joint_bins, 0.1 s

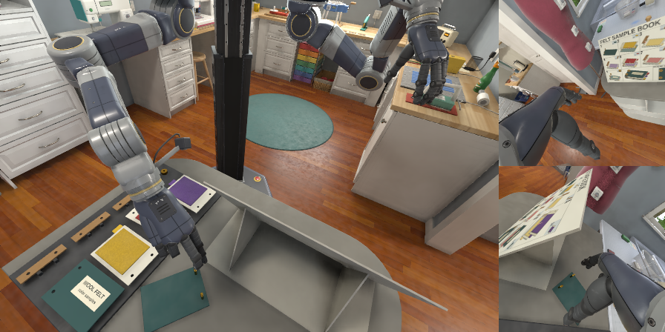R joints 41 79 -92 60 93 -47 -19, 651 -223 147, 0 0 -100, 83 56 0, 96, tips 15 -12 123, 24 105 125, 6 106 125, -10 41 66, -21 39 60. L joints 58 69 -31 106 58 -115 15, 451 348 377, 0 0 -100, -100 0 0, 96, tips 15 12 123, 21 -106 124, 4 -106 125, -13 -107 122, -28 -104 102. Torso joints 569. Base. Camera 901 -167 597, -70 20 -69, 21 97 7

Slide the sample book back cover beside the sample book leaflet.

135 126 128 136 128 127 125 255 128 128 128 128 128 128 128 128 128 128 128 128 128 128 128 128 128 128 128 128 128 128 255 128 128 128 128 128 128 128 128 128 128 128 128 128 128 128 128 128 128 128
